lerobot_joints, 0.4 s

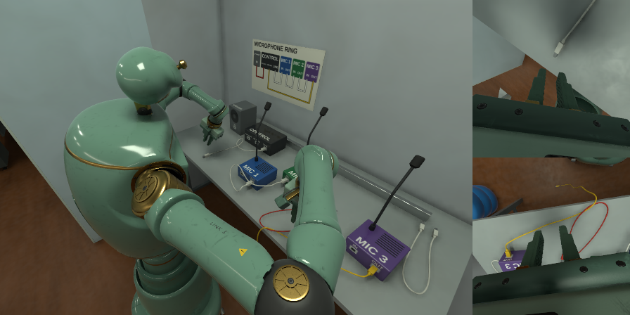R joints 130 70 -115 122 133 -106 64, 407 -324 999, 0 0 -100, -32 95 0, 27. L joints 99 60 -99 132 142 -137 -26, 326 306 926, -23 36 -90, 43 -80 -43, 19. Torso joints 283. Base. Camera 104 -593 1507, 31 74 -60, 92 -40 -2
{"right_j1.pos": 129.5, "right_j2.pos": 70.2, "right_j3.pos": -115.3, "right_j4.pos": 122.5, "right_j5.pos": 133.4, "right_j6.pos": -105.6, "right_j7.pos": 64.3, "right_grip.pos": 24, "left_j1.pos": 98.8, "left_j2.pos": 59.5, "left_j3.pos": -99.2, "left_j4.pos": 132.3, "left_j5.pos": 141.5, "left_j6.pos": -136.8, "left_j7.pos": -25.6, "left_grip.pos": 17, "t1.pos": 282.6, "forward.pos": 0.0, "left.pos": 0.0, "turn_left.pos": 0.0}

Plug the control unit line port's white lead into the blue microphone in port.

{"right_j1.pos": 129.5, "right_j2.pos": 70.2, "right_j3.pos": -115.3, "right_j4.pos": 122.5, "right_j5.pos": 133.4, "right_j6.pos": -105.6, "right_j7.pos": 64.3, "right_grip.pos": 24, "left_j1.pos": 82.6, "left_j2.pos": 60.1, "left_j3.pos": -96.6, "left_j4.pos": 124.8, "left_j5.pos": 127.4, "left_j6.pos": -135.6, "left_j7.pos": -44.9, "left_grip.pos": 17, "t1.pos": 282.6, "forward.pos": 0.0, "left.pos": 0.0, "turn_left.pos": 0.0}
